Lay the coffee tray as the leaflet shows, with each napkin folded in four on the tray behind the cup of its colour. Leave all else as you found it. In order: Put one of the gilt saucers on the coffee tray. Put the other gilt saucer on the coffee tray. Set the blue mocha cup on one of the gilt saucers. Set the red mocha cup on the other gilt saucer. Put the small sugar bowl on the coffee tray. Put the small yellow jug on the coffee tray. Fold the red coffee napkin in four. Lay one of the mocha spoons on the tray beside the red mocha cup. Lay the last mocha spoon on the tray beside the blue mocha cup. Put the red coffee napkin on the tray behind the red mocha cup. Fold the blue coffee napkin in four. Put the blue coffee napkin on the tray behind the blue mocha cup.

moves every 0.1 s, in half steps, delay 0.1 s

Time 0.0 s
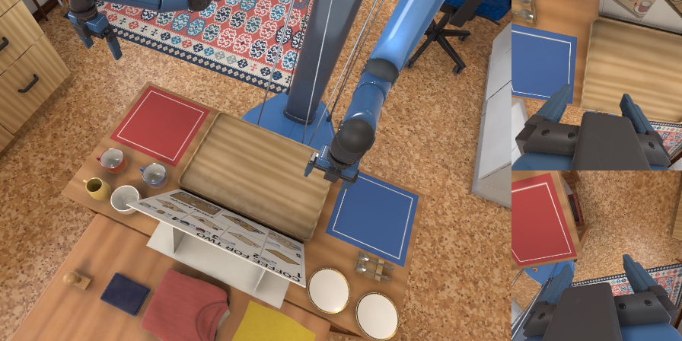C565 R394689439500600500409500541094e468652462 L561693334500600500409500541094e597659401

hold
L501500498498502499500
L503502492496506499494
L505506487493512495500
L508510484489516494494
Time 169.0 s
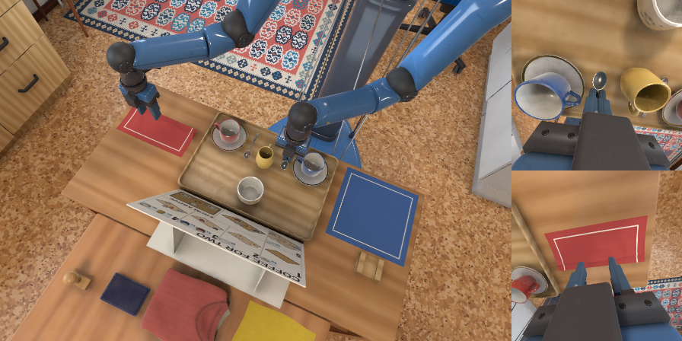C565 R431710396506600498409507540043e499655431 L541723366500600500409500541005e615665397

L500510500
L502510501
L500510500
L500510500
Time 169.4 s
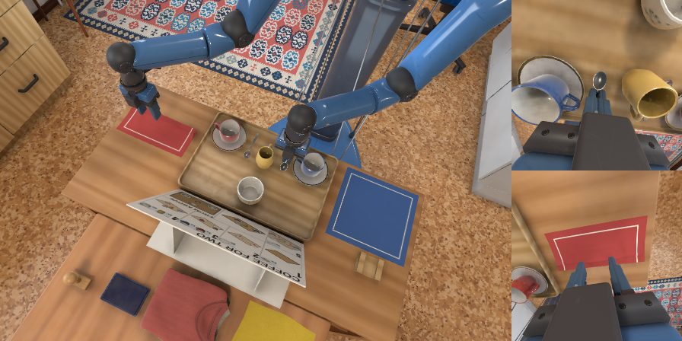C565 R431710396506600498409507540043e499655431 L542725366500600500409500541005e615665397

L500510500
L502510501
L500508500
L500506500
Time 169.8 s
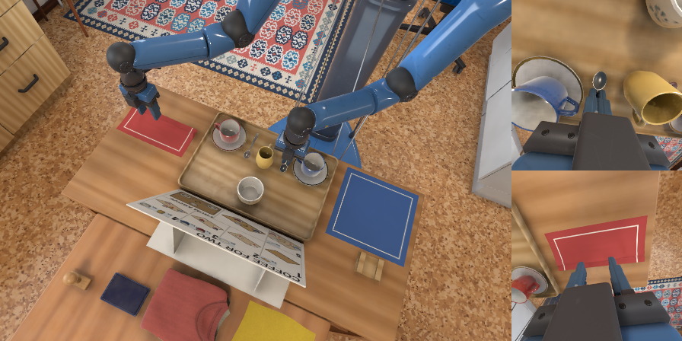C565 R431710396506600498409507540043e499655431 L542727365500600500409500541005e615665397

L500504500
hold
L502502501
L502504501
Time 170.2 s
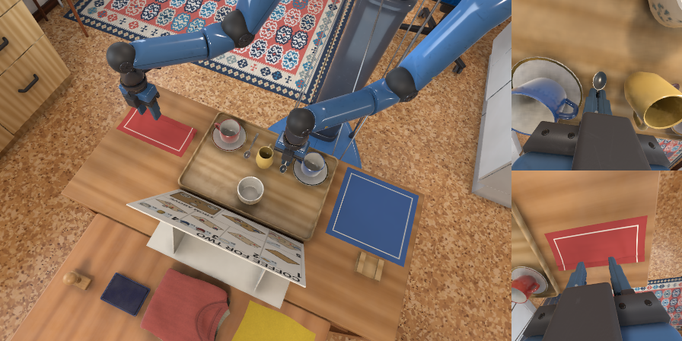C565 R431710396506600498409507540043e499655431 L541728365500600500409500541005e615665397

L500502500
hold
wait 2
L500500500500500500514
L500500500500500500505
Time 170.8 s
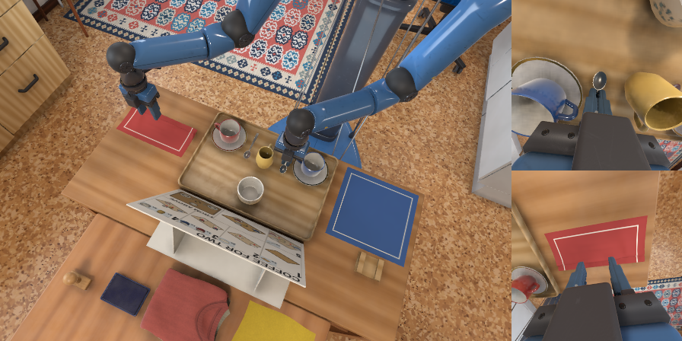C565 R431710396506600498409507540043e499655431 L541729365500600500409500541005e615665397

hold
hold
hold
hold
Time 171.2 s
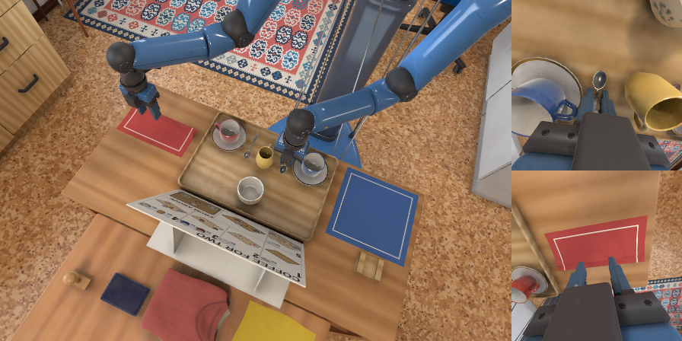C565 R431710396506600498409507540043e499655431 L541729365500600500409500541010e615665396

hold
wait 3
R500500500500500500504 L502488501
R500502500 L502476501
R500504500 L501464503
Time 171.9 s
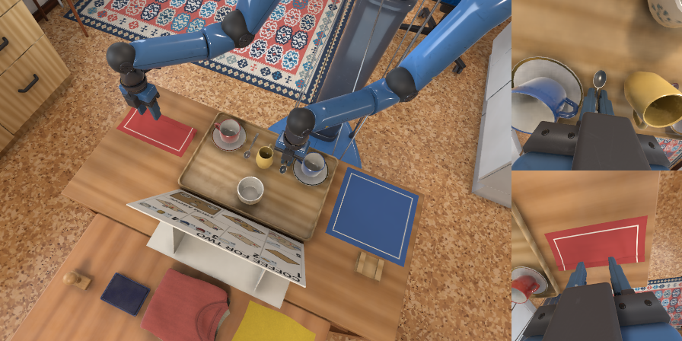C565 R431710395506600498409507540043e499655431 L542726365500600500409500541010e615665397

R500506500 L499448502
R500508500 L500430500
R501508498501500503500 L503422497
R503510499 L524432485501510498500
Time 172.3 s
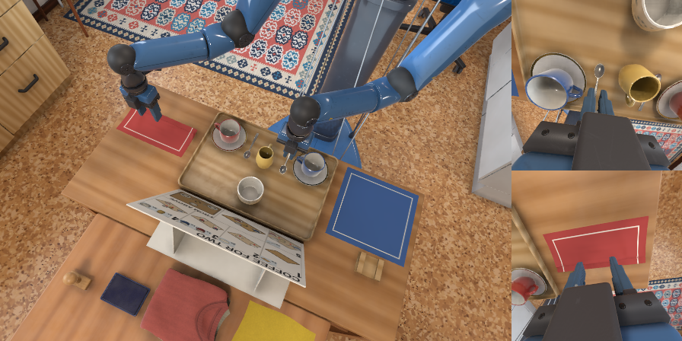C565 R431712395506600498409506540047e500655431 L542712365499600500409499541010e615665397

R503510499 L551450471501520498532
R501508498 L569472461501528498500
R501508498499500502500 L579490458500532500500
R501508498 L581498457500532500500
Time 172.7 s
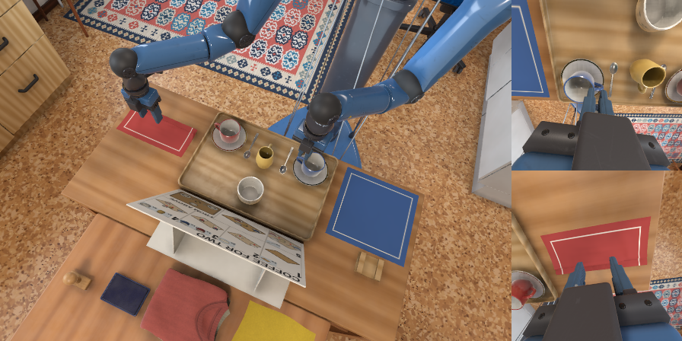C565 R431714395505600498409505540047e500655431 L555705358499600500419499558014e623667396

R503508499501500503500 L579498458501534498500
R501510498 L574500459501534498500
R501512498 L572506460500532500500
R501510498 L569508461498532499500
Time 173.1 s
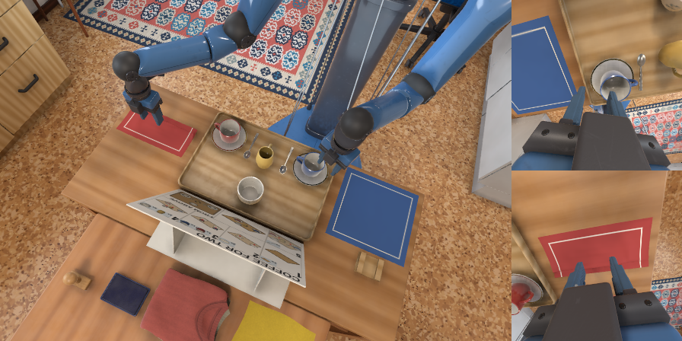C565 R431717395504600499409504540047e501655431 L572705348499600501436499577042e631668398

R501508498 L567510462499534497500
R500508500501500503500 L564510463499534497500
R500508500 L562512463500532500500
R503510499 L560512464500532500500
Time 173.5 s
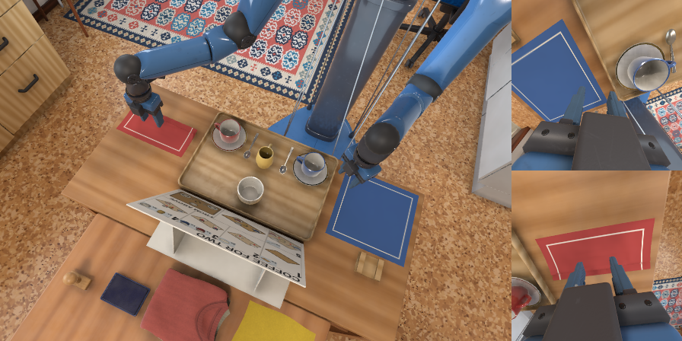C565 R431719394503600499409503540047e501655430 L587707340500600501458499591042e636669399

R501510498 L559512466498532499500
R500510500499502502500 L559512466498532499500
R500508500 L559512466499534497500
R502508501 L559512466499534497500
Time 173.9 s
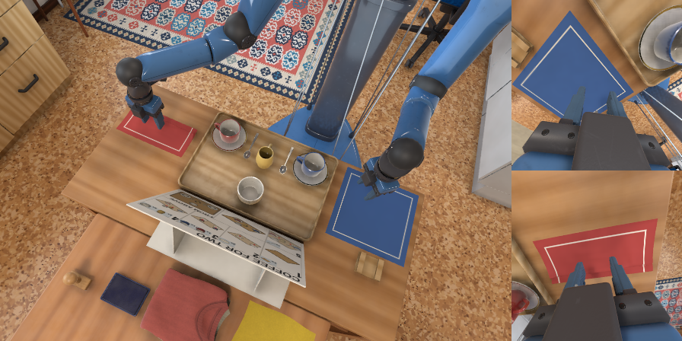C565 R431721394502600499409502541047e501656430 L600710332500600501482499598042e638669399

R503508499502500501500 L559512466500532500500
R501510498 L559512466500532500500
R501510498499500502500 L558512463498534499500
R500510500499500502500 L558512463498534499500
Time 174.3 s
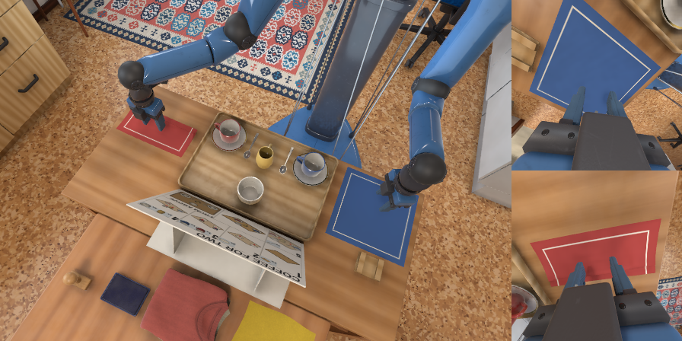C565 R431723394501600500409501541047e501656430 L613713324500600500507500600042e640669398

R502510501 L557512465500532500500
R501508498501500503500 L553510470500530500500
R501508498 L550510473499526497500
R500506500 L543508475499522497500
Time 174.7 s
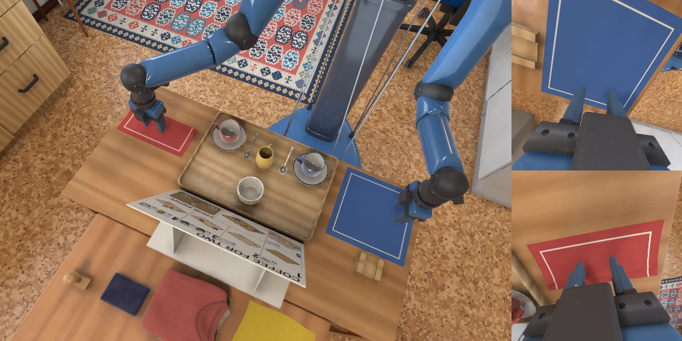C565 R431725394500600500409500541047e502656430 L625716317500600500530500595042e641669394

R500504500 L535506481498518499500
R500502500 L524502485498514499500
R500502500 L516502491500510500500
L508500494
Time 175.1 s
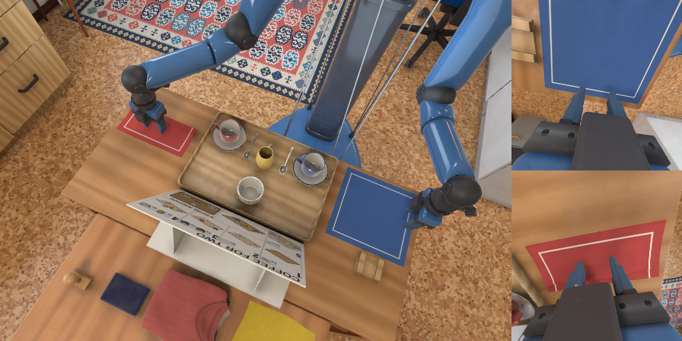C565 R431726394500600500409500541047e502656430 L631717313500600500541500591042e642668392

hold
hold
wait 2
R500502500
hold
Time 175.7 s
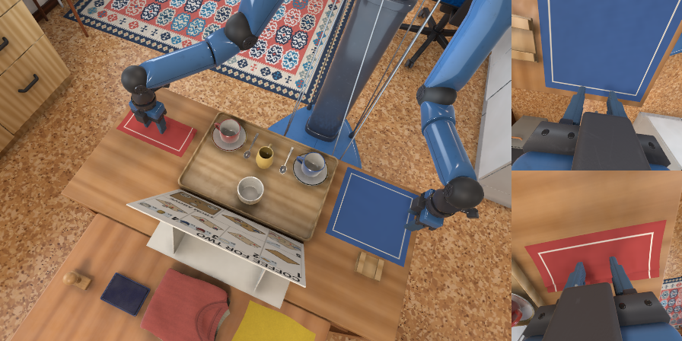C565 R431726394500600500409500541047e502656430 L631717313500600500541500591042e642668392

R502504501
R502508501
R502510501
R500508500
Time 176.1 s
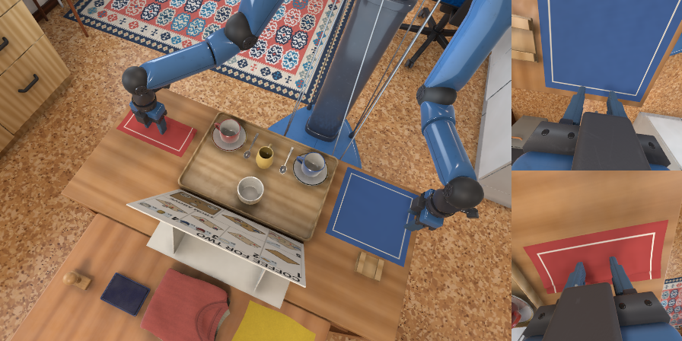C565 R432728394500600500409500541047e502656430 L631717313500600500541500591042e642668392

R500506500
R500506500
hold
R500502500
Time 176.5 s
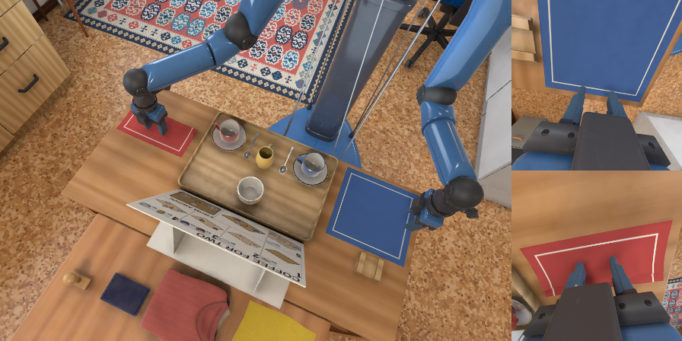C565 R432729393500600500409500541047e501655430 L631717313500600500541500591042e642668392

hold
hold
hold
R500502500
R500504500
